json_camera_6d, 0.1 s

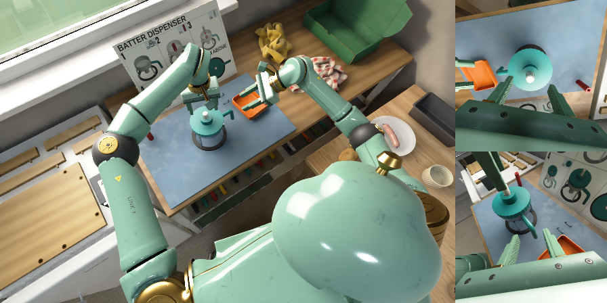R 62 -180 869, -75 34 57, -13 -92 38, 48. L -80 -143 802, 1 39 92, -98 20 -7, 71. Base. Camera 877, -2 -39 -92
{"right": {"position": [0.062, -0.180, 0.869], "rotation": [-0.647, -0.213, -0.732, -0.127, -0.917, 0.379], "gripper": 0.048}, "left": {"position": [-0.080, -0.143, 0.802], "rotation": [0.212, 0.898, -0.386, -0.977, 0.200, -0.070], "gripper": 0.071}, "base": [0.000, 0.000, 0.000]}

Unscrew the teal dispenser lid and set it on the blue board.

{"right": {"position": [0.041, -0.172, 0.893], "rotation": [-0.654, -0.155, -0.741, -0.180, -0.919, 0.351], "gripper": 0.048}, "left": {"position": [-0.079, -0.142, 0.802], "rotation": [0.212, 0.898, -0.386, -0.977, 0.202, -0.067], "gripper": 0.071}, "base": [0.000, 0.000, 0.000]}
